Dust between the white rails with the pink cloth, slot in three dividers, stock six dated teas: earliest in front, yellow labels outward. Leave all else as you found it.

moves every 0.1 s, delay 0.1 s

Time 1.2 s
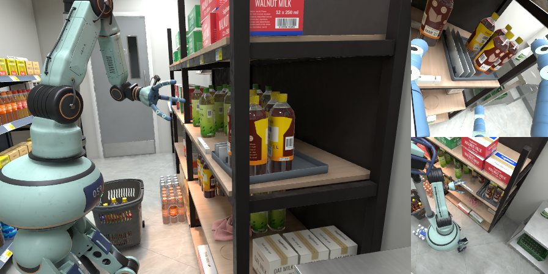C513 R470523515594517469471489405142t500418647i571541647m429541647e408435495

hold
B497502506
B490508520
B480515537
B471520552
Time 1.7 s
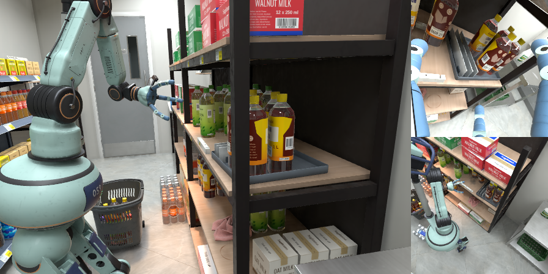C513 R466523519595517473475489404142t500418647i571541647m429541647e405435497

B467523559
B468522558
B473519551
B480514538
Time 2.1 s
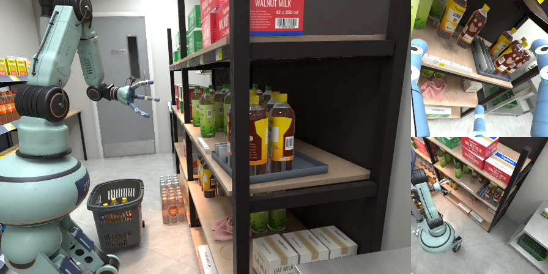C513 R439523541598517490491489401142t500418647i571541647m429541647e385435508

B491507518
hold
hold
hold
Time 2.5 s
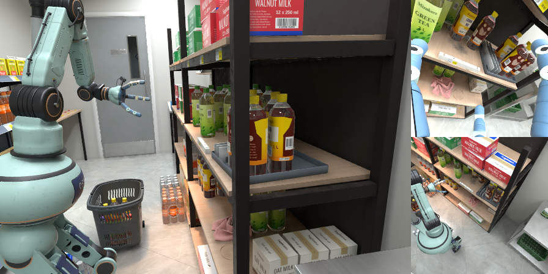C513 R431523547598517495496489401142t500418647i571541647m429541647e375435512

hold
hold
hold
hold
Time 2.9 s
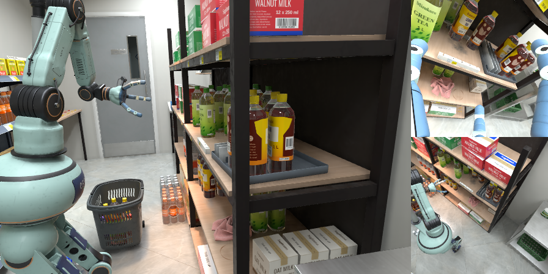C513 R431523546598517494496489401142t500418647i571541647m429541647e376435511

R500502500
R499508500e501507499
R499516500e502517497
R498522499e502523496
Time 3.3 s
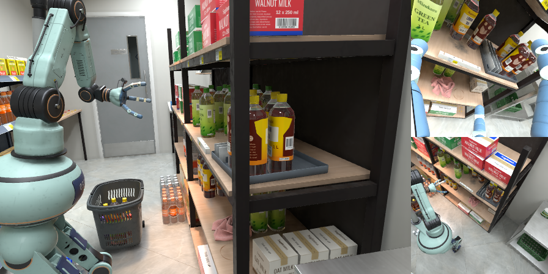C513 R431526546598517495496489401142t500418647i571541647m429541647e376436512

R499523499500500500500e502524498
R501522500e502523499
R502519501e502521497
R501512501e501516494
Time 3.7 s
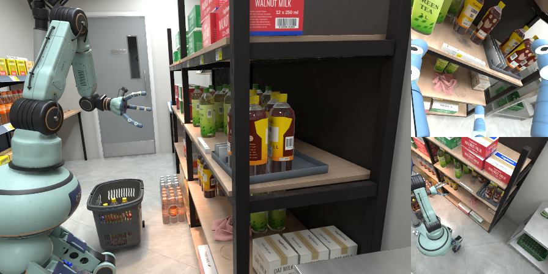C513 R431536546598517494496489401142t500418647i571541647m429541647e377446511

Re501508496
hold
hold
hold
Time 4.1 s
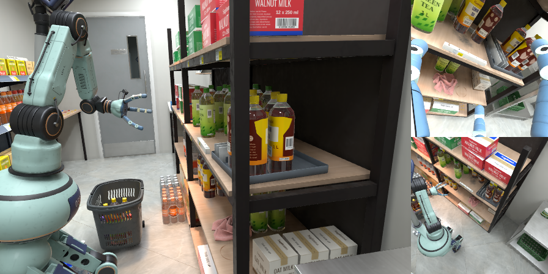C513 R431538546598517494496489401142t500418647i571541647m429541647e377450510

hold
hold
R502501499502502501500
R504503496505505503500
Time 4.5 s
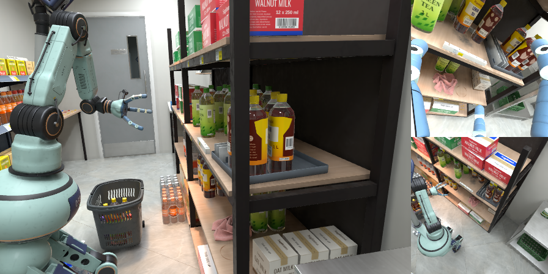C513 R431538546598517494496489401142t500418647i571541647m429541647e377450510

R505506494509508505500
R507509491513512507500
R508511490518517510500
R507514490523522512500
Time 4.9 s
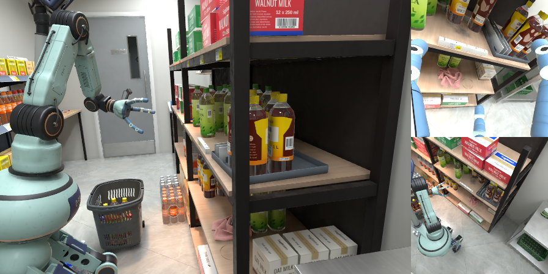C513 R434541543595528483482504402142t500418647i571541647m429541647e379450509

R506516492528526513500
R505516497534530514500
R505515504541534515500
R506510514548538515500
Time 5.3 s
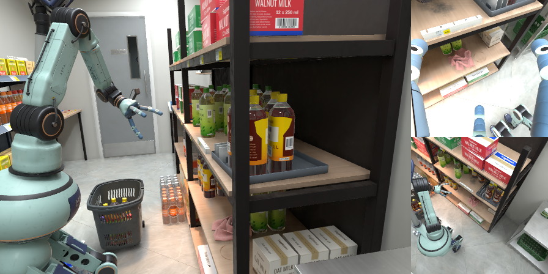C513 R436549540575557468441538429142t500418647i571541647m429541647e382449504

R512500527557543515500
R521483540564547513500
R530465548567549512500
R530456551568551513500
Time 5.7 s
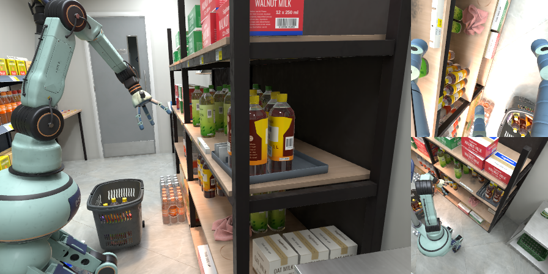C513 R442547554545589495414545524142t500418647i571541647m429541647e384445492

R521463549564552517500
R507479544557550523500
R498493538551548528500
R497500531547548532500
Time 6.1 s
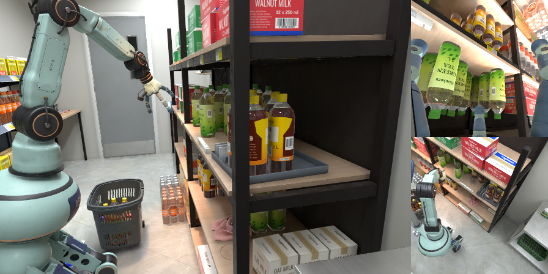C513 R449533576537581545463468587142t500418647i571541647m429541647e383443484

R503502522544548533500
R510502513542548532500
R516503504540548531500
R520503494538547529500
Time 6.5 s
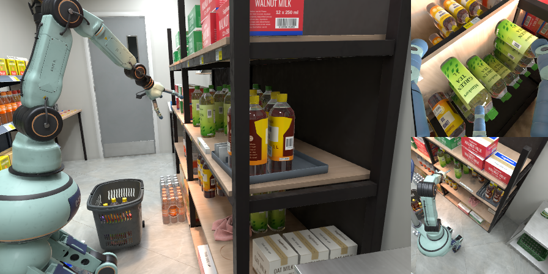C513 R453532585544562565546422543142t500418647i571541647m429541647e385444485

R524504484537546526500
R527506474535545522500
R526507468532542518500
R522508465528538514500
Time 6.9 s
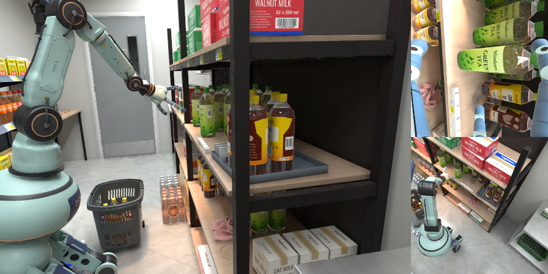C513 R465534576567548557573447458142t500418647i571541647m429541647e387445488

R519509462525535511500
R515509462523532508500
R511508465519528506500
R507507469515524504500
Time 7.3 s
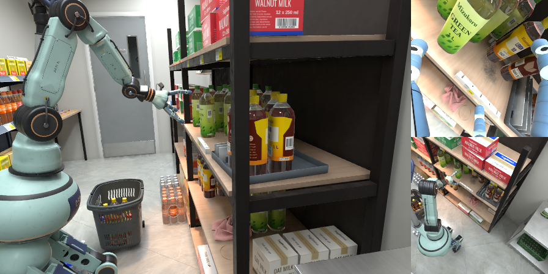C513 R473536559584542535545483413142t500418647i571541647m429541647e388446489

R504507475511519503500
R502505481508513501500
R501503488505508500500
hold
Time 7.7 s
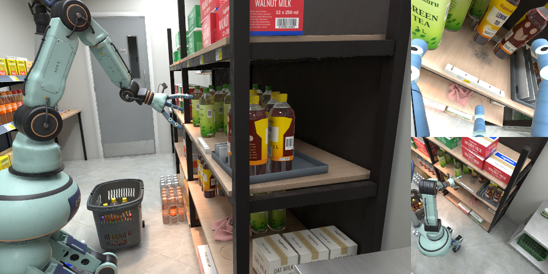C513 R475538548589540520522499402142t500418647i571541647m429541647e389446490

R500501499
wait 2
R501500501
R506501502500501501500
R514502502500501502500
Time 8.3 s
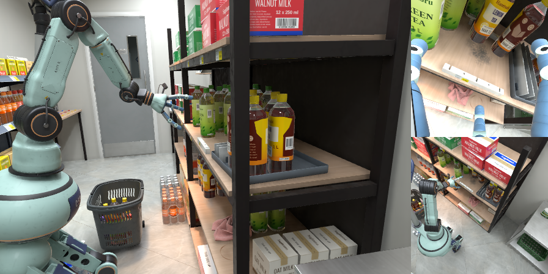C513 R476539548590540519520500402142t500418647i571541647m429541647e389446490

R529503504499500503500
R543504506499499504500
R555505508
R562506509
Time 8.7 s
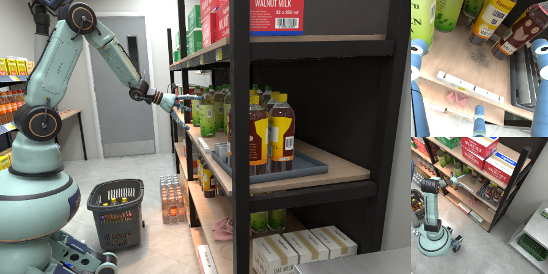C513 R488540549588544518520500402142t500418647i571541647m429541647e395449493

R564507510500500497500
R563507509501500494500
R557506508502499492500
R549505507502499491500
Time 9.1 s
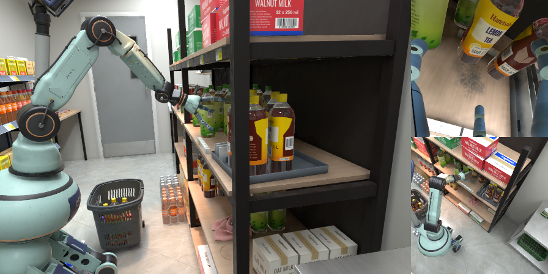C513 R515543553589542518520500402142t500418647i571541647m429541647e409460500

R534504505502499492500
R520502503502500494500
R508501502
R502500501
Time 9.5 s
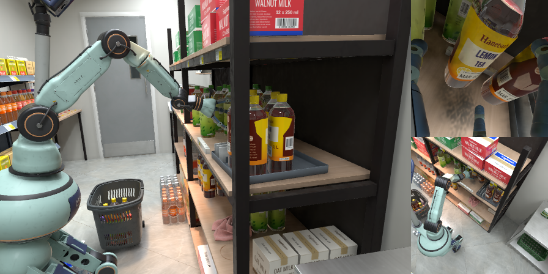C513 R531544555593532519520500402142t500418647i571541647m429541647e419470503

hold
hold
R504500500
R509500500
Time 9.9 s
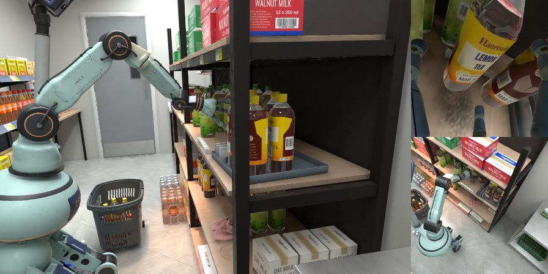C513 R532544556593531519520500402142t500418647i571541647m429541647e419470504

R517501500
R524500500
R528500503
R527500505
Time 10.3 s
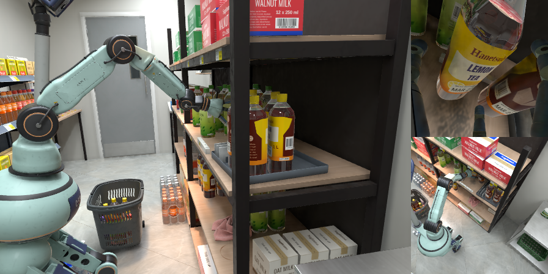C513 R540544556593531519520500402142t500418647i571541647m429541647e423474504

R524500505
R519500504
R513500503
R507500502
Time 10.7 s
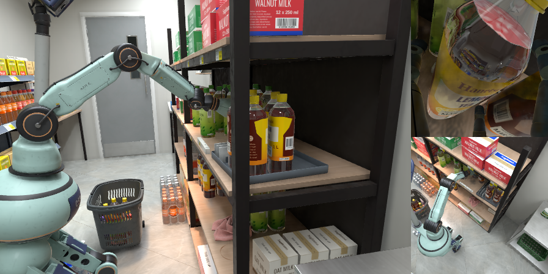C513 R550544558593531519520500402142t500418647i571541647m429541647e428481505

hold
R500500500
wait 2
Rt500503499i498499499m502499499
Rt500508502i490494503m510494503
Rt500528507i481489505m519489505
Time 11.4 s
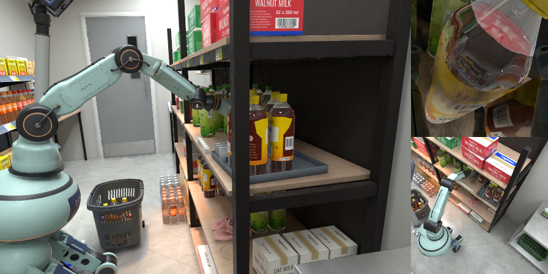C513 R551544558593531519520500402142t500419647i570541647m430541647e429482506

Rt500528507i481489505m519489505
Rt500528504i481489503m519489503
Rt500528501i481489501m519489501
Rt500528499i481489500m519489500
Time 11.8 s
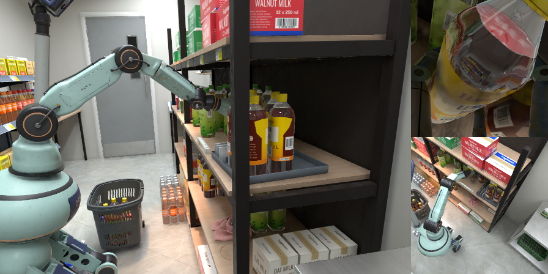C513 R551544558593531519520500402100t500444653i551529652m449530651e429482506

Rt500528498i482488499m518487499
Rt500530498i484485499m516484499
Rt500532496i485483498m514480498
Rt500532496i488484499m513480498
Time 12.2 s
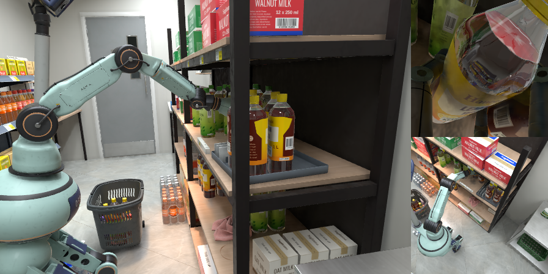C513 R551544558593531519520501402087t500448654i542529651m457530652e429482506

hold
R501501499i492485500m512480499
R501498499
R499495499
R488490499
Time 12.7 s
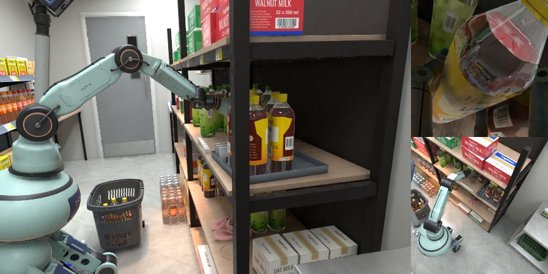C513 R551544558593531519520501402086t500449654i540528650m457530652e428482506

R473485500500499499500
R457480500500498499500
R445480497
R439481493500499500500
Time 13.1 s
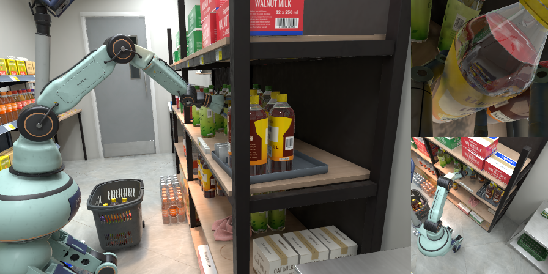C513 R537539558593531521522500402085t500449654i539529650m457530652e422473504

R436482490
R436484489500499500500
R437487488
R437490487501499501500
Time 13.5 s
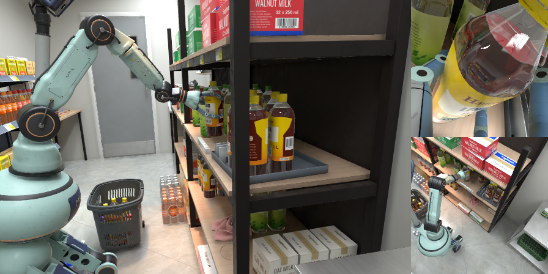C513 R510534554593530523524499403085t500450654i539529650m457530652e407457498

R437493488
R443498490500500500500
R452503492500500500500
R467504495
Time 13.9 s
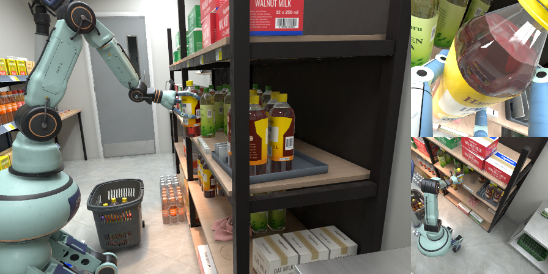C513 R484533550592531524525500403085t500450654i538529650m457530652e393448491

R481503498500500500500
R492501499
hold
hold
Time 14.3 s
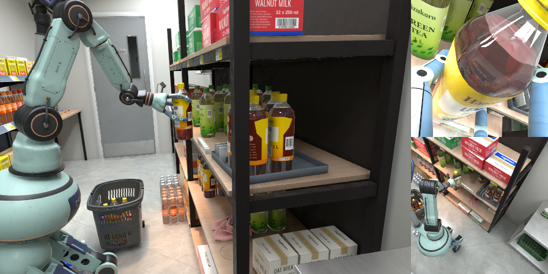C513 R477535549592531524525499403085t500450654i538529650m457530652e390447491

hold
R494502499501499501500
R489509499
R487525501
R487541503500499500500
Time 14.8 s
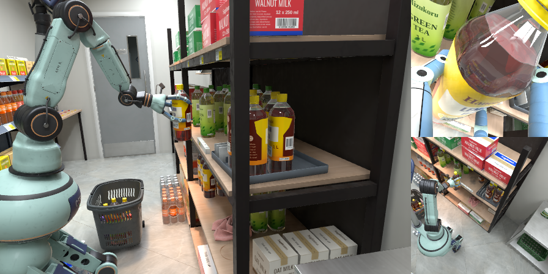C513 R475537549592531525526500403085t500450654i538529650m457530652e390447491

R492554506
R496561508500498500500
R499564509
R499563508501499501500
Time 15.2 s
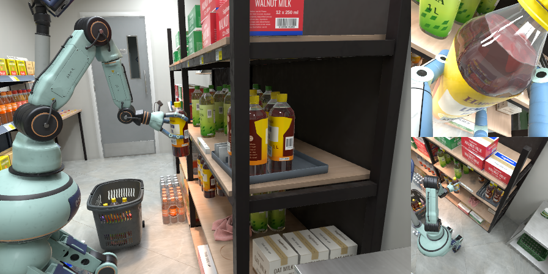C513 R471560551591531526528500404085t500450654i538529650m457530652e402459508

R498565508501498501500
R497564508
R497563508500498500500
R498562509
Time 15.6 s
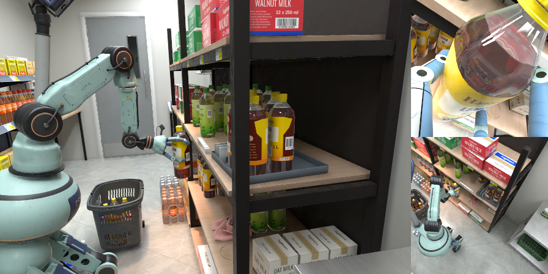C513 R471589556591531528530500404085t500450654i538529650m457530652e415484526

R502563510500498501500
R507561512500498501500
R518558515500498501500
R529552518500498501500
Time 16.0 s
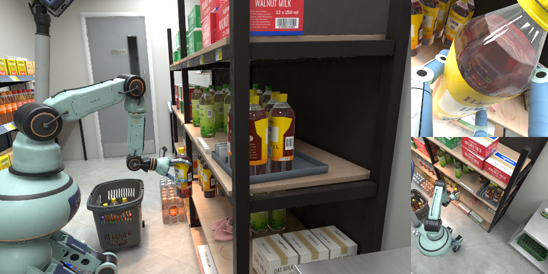C513 R473617560590530531532500405085t500450654i538529650m457530652e421512535

R540542519500497501500
R548535520
R551527520501498501500
R548522519501498501500
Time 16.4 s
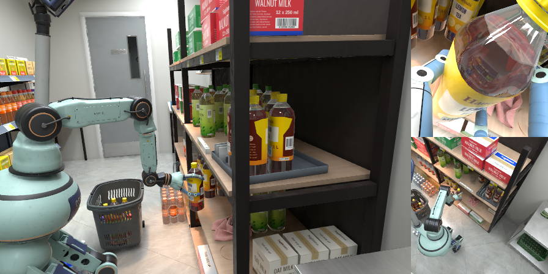C513 R489639569589531533535499406084t500450654i537529650m457530652e427534532

R536516514
R522511508500498501500
R510505504
R503500501
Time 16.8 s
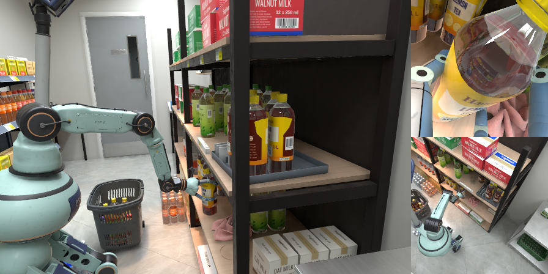C513 R505648575589531535536500407084t500450654i537529651m457530652e429548528

hold
hold
R501500501t500516499i496494500m507492500
R501500500501500499500t500501500i500500501m500500501
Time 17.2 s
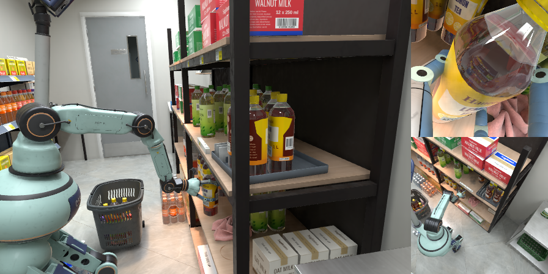C513 R506649575588532535537500407084t500450654i538529651m457530652e429549528

Rt500498500i502501500m498501501
R500500499t500496498i503501499m496501501
R498500497500500500500t500495496i508501498m488504500
R494500495t500484490i516504495m478507496
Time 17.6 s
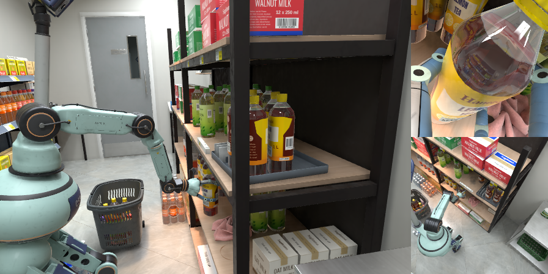C513 R506649575588531535537500407092t500444652i540531650m454532653e429549527

R487499492500501501500t500475489i522507496m480507495
R479495491500502502500t500468491i526510497m485505495
R474483489498505505500t500482500m492503497
R471472486496508509500t500497504m495502498
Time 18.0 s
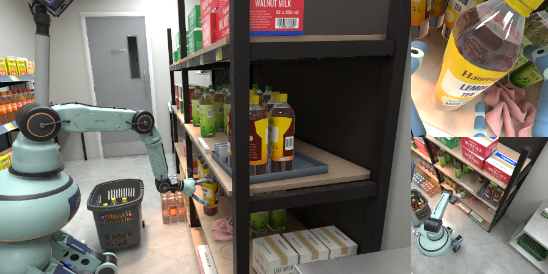C513 R499647572588533533535500406142t500415642i565539647m433539649e429545529

R466461483496511511500
R462455481497513511500m498501499
R461449480498514510500t500502501
R464447480498514508500
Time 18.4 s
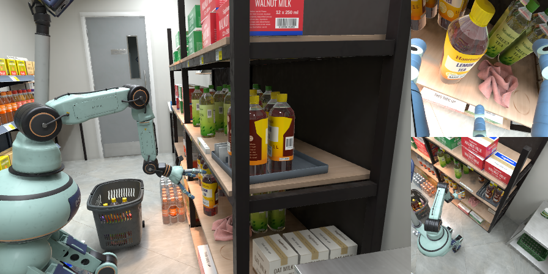C513 R483630564586548518520501402142t500417646i572542646m430541647e424519534

R471442482498513506500t500501500i499499501
R480440485498511505500
R491437487499509504500
R500434489500507504500
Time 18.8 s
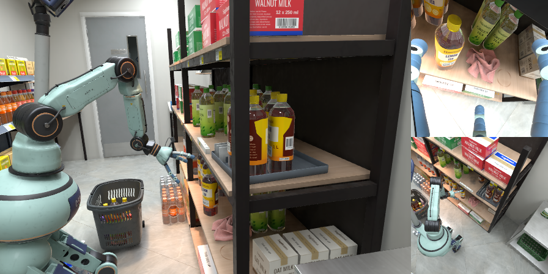C513 R472605556583555503503500400142t500418646i571541647m429541647e414491531

R508434491500507503500
R515434492499507502500
R523438493499508501500
R531442493500509501500
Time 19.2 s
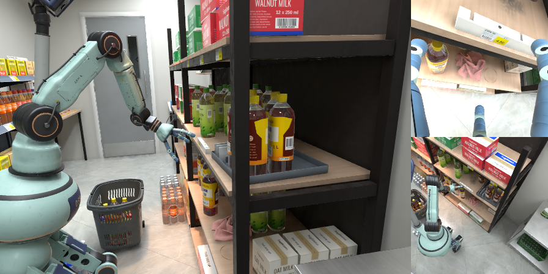C513 R476576551581558495494500400142t500418646i571541647m429541647e406467517

R540449491500511500500
R547455490499512498500
R552464489499512496500
R557470489498512493500
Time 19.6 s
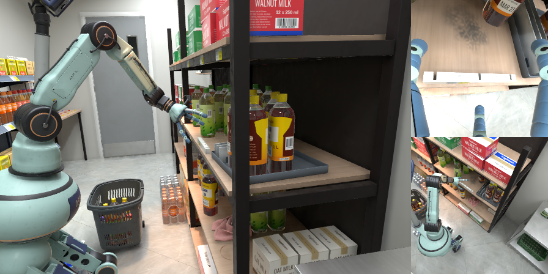C513 R494555547580558482478500402142t500418646i571541647m429541647e404461508

R561478490497513490500
R562485491496512488500
R558492492494510486500
R550495493494508486500
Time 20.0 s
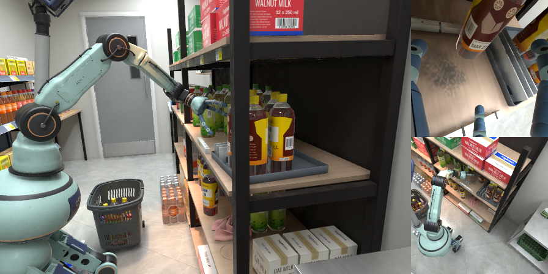C513 R521546541582545464460500408142t500418646i571541647m429541647e415471511

R536498495495506489500
R521499497497503492500
R509500500498501495500
hold
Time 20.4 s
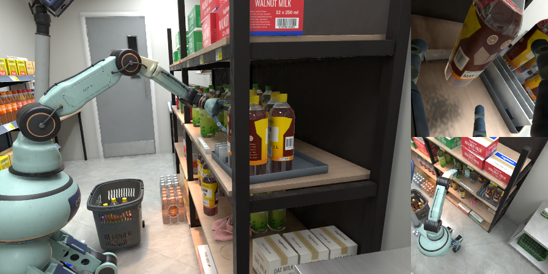C513 R534544539583532455452500412142t500418646i571541647m429541647e424484516

hold
R500500500
hold
R504500497
R508500495
